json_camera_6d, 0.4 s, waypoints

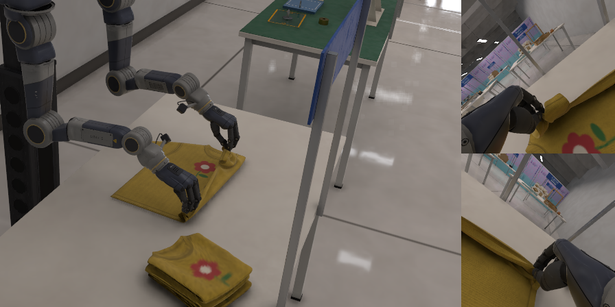R -117 148 1735, 16 90 40, 91 2 -42, 0, tips 15 43 122, 17 58 125, 5 55 125, -12 51 122, -28 52 109. L -12 -20 1967, 15 90 40, -91 -3 41, 0, tips 15 -51 120, 24 -56 126, 3 -53 125, -12 -48 122, -28 -50 109. Base. Camera 1051, 11 -86 -50
{"right": {"position": [-0.117, 0.148, 1.735], "rotation": [0.388, -0.427, 0.817, 0.908, 0.024, -0.418], "gripper": 0.000, "thumb": [0.015, 0.043, 0.122], "index": [0.017, 0.058, 0.125], "middle": [0.005, 0.055, 0.125], "ring": [-0.012, 0.051, 0.122], "little": [-0.028, 0.052, 0.109]}, "left": {"position": [-0.012, -0.020, 1.967], "rotation": [-0.385, 0.427, -0.818, -0.910, -0.029, 0.413], "gripper": 0.000, "thumb": [0.015, -0.051, 0.120], "index": [0.024, -0.056, 0.126], "middle": [0.003, -0.053, 0.125], "ring": [-0.012, -0.048, 0.122], "little": [-0.028, -0.050, 0.109]}, "base": [0.000, 0.000, 0.000]}

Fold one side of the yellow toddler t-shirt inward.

{"right": {"position": [-0.133, 0.153, 1.743], "rotation": [0.387, -0.427, 0.817, 0.887, -0.071, -0.457], "gripper": 0.000, "thumb": [0.020, 0.072, 0.105], "index": [0.020, 0.037, 0.116], "middle": [0.005, 0.046, 0.120], "ring": [-0.012, 0.051, 0.122], "little": [-0.027, 0.052, 0.109]}, "left": {"position": [-0.061, -0.006, 1.997], "rotation": [-0.384, 0.426, -0.819, -0.889, 0.068, 0.452], "gripper": 0.000, "thumb": [0.020, -0.074, 0.105], "index": [0.019, -0.033, 0.115], "middle": [0.004, -0.043, 0.120], "ring": [-0.012, -0.048, 0.122], "little": [-0.028, -0.050, 0.109]}, "base": [0.000, 0.000, 0.000]}
